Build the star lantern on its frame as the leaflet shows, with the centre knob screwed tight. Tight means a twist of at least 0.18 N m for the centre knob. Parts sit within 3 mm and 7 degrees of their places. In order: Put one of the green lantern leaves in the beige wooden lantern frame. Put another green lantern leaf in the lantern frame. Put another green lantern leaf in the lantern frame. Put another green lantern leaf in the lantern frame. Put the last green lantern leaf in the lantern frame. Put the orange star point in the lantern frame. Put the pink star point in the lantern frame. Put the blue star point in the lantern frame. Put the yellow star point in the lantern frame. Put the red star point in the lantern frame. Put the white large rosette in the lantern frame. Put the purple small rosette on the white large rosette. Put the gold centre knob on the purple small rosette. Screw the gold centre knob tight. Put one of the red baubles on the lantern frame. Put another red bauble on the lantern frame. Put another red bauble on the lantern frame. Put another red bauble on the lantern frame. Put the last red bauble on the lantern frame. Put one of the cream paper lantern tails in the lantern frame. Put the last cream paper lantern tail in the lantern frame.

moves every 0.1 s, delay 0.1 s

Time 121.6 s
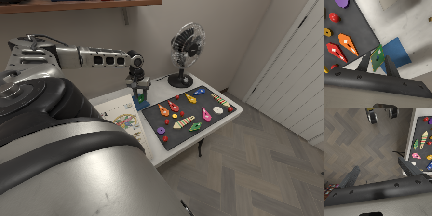C546 R589537262500600500434500575110e614515203 L471608371501600500402501519041e417535324 E549546

L456500503500488500500
L456500502500488500500
L457500501500488501500
L457499501500487501500
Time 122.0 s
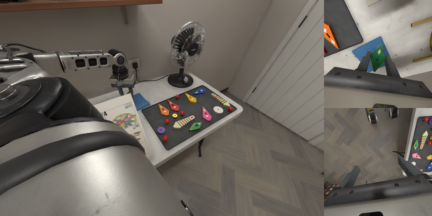C546 R589537262500600500434500575110e614514203 L450608372500600500400500498041e409537315 E549546

L456499499500485500500e487507478
L457501493500484500500
L459502487500484500500
L461501481500484501500
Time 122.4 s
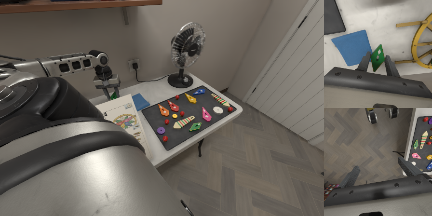C546 R589538262500600500434500575110e614515202 L433609370500600500402500478041e403540304 E549546

L463499475500484501500e486504466
L465500472500485500500e488504464
L467501470500485500500e490503463
L470501469500486500500
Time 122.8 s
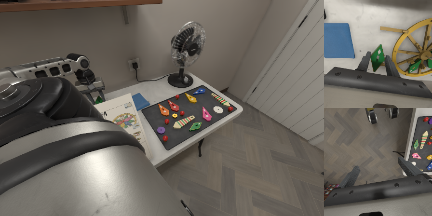C546 R589537262500600500434500575110e614515202 L417609359500600500410500456041e398542288 E549546

L471500467500487500500
L471499467500487500500
L470500467500488500500
L471500468499489500500e498485470
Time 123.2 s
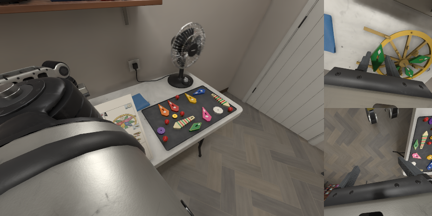C546 R589538262500600500434500575110e614515202 L402609343500600500423500437041e395540272 E549546

L473501469499491500500e498468477
L473502470500494500500e501449489
L473506472500496500500e504443501
L477518478500497500500e505461511
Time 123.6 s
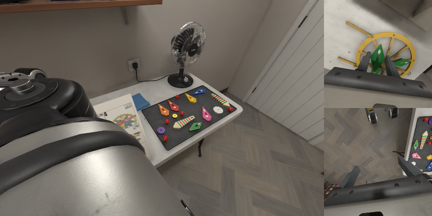C546 R589538262500600500434500575110e614515202 L392610331500600500429500430041e396522267 E549546

L484530485e503483518
L490531491e501496520
L495524496e500500518
L499514499e500501511
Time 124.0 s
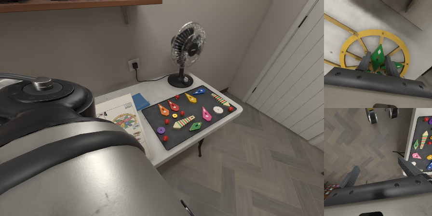C546 R589537262500600500434500575110e614515203 L385622325500600500430500428041e397517275 E549546

hold
hold
hold
L500501500
